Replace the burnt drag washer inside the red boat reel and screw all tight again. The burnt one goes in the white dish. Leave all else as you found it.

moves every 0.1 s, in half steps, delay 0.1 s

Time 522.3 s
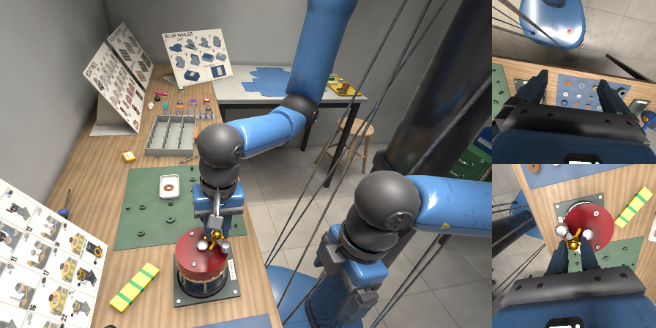C538 R495623340500600500403500477026e541577405 L551618309500600500521500402094e631556312

R500498500500400500500
R500500500500394500500
R500500500500392500500
R500500500500390500500
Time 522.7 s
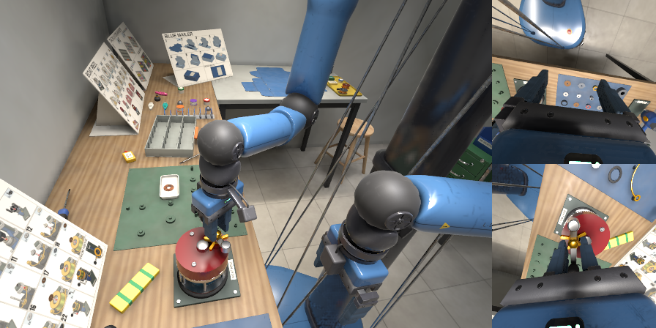C538 R495622340500600500441500419026e541577405 L551618309500600500521500402094e631556312

R500500500500392500500
R500500500500392500500
R500500500500392500500
R500500500500392500500
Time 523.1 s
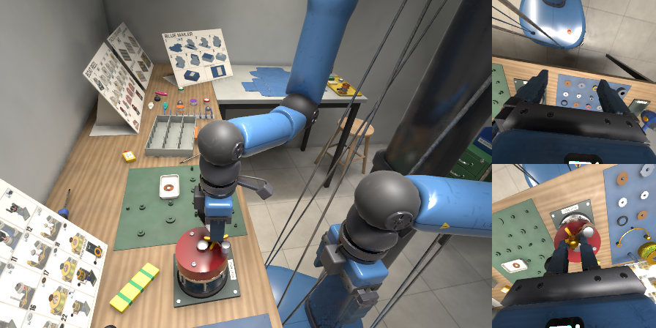C538 R495622340500600500520500402026e541577405 L551618309500600500521500402094e631556312

R500500500502392499500
R501500502502392499500
R500498500500392500500
R500498500500392500500
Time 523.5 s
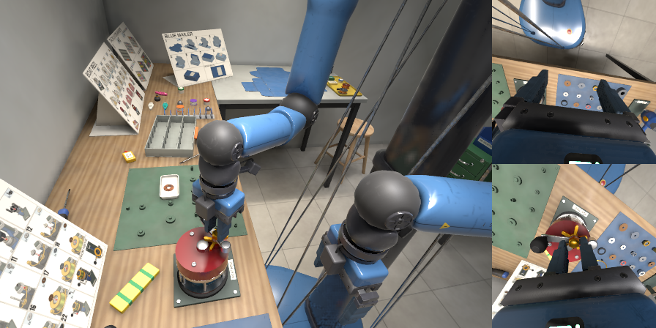C538 R495622341500600500590500457026e541577405 L551618309500600500521500402094e631556312

R500500500500392500500
R500500500500392500500
R500500500500392500500
R500500500500392500500
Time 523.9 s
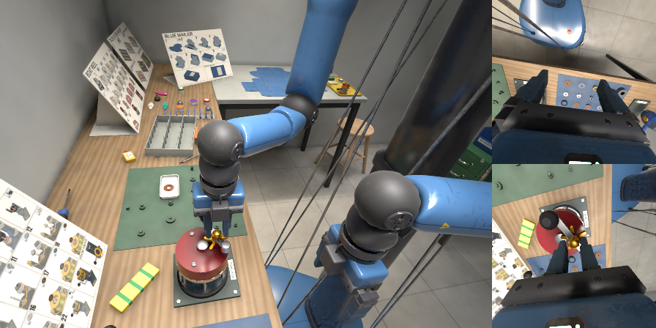C538 R495622340500600500596500528026e541577405 L551618309500600500521500402094e631556312

R500500500500390500500
R500498500500390500500
R500498500500392500500
R500500500500392500500
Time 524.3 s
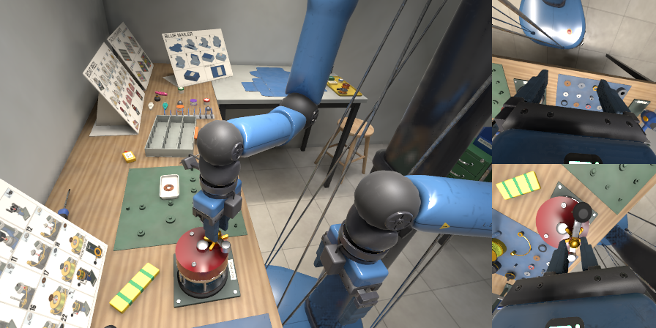C538 R495622340500600500544500590026e541577405 L551618309500600500521500402094e631556312

R500500500500392500500
R500500500500392500500
R500504500500408500500
R500512500500438500500
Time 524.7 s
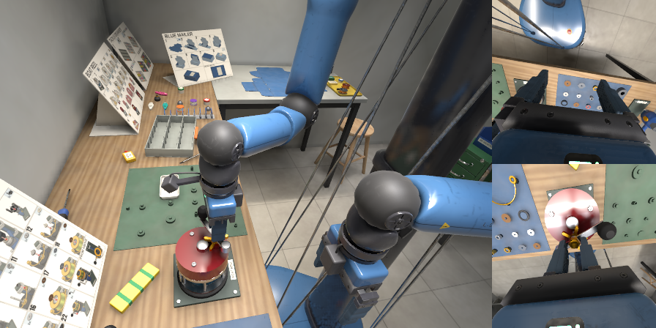C538 R495622340500600500464500593026e541577404 L551618309500600500521500402094e631556312

R501512502500466500500
R501506502500486500500
R500500500
hold
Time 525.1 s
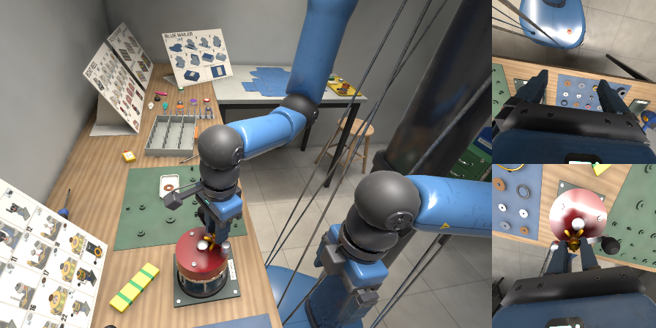C538 R495624341500600500437500577026e541577405 L551618309500600500521500402094e631556312

R500498500500502500474
R500500500
hold
hold
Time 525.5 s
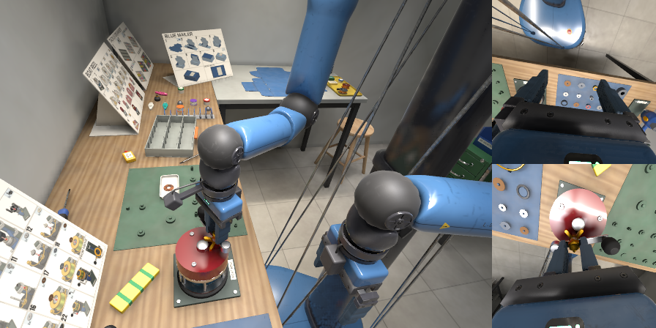C538 R495624340500600501437500578026e541577405 L551618309500600500521500402094e631556312

hold
hold
R500498500500508500500
R500500500500522500500
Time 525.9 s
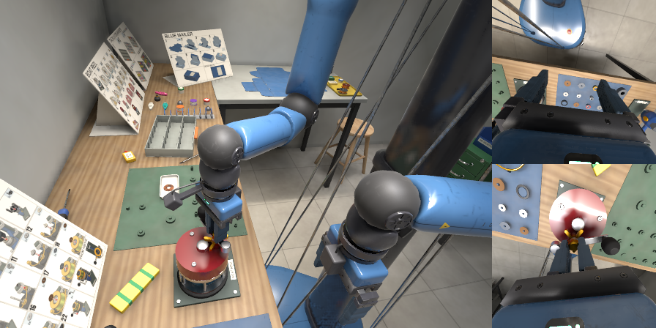C538 R495624341500600501438499579019e541577405 L551618309500600500521500402094e631556312

R500500500498548501500
R500500500498582501500
R500500500498602501500
R500500500500606500500
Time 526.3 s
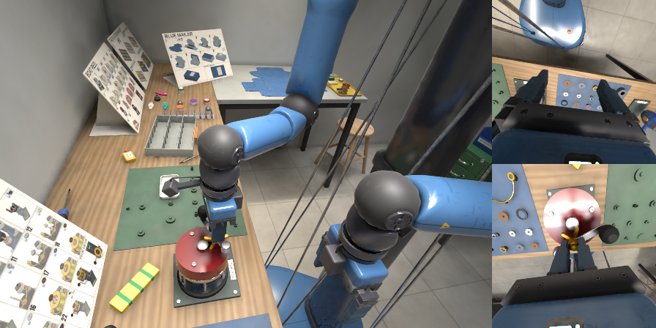C538 R495624341500600500481499598019e541577405 L551618309500600500521500402094e631556312

R500500500500608500500
R500500500498608501500
R500500500498608501500
R500500500500608500500
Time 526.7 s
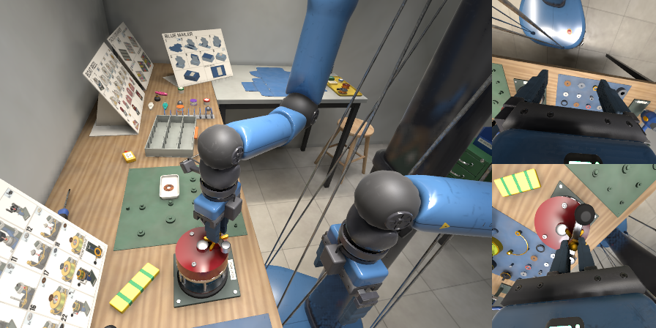C538 R495624341500600500558500581019e541577405 L551618309500600500521500402094e631556312

R499500498500608500500
R499500498498608501500
R499500498498610501500
R499500498498610501500
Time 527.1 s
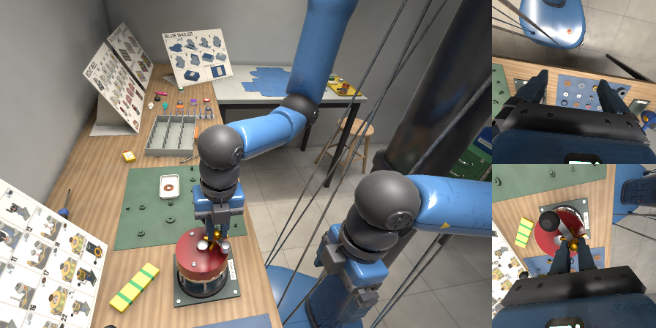C538 R495624341500600500599500512019e541577405 L551618309500600500521500402094e631556312

R499500498498608501500
R499500498500608500500
R499500498500608500500
R499500498498608501500
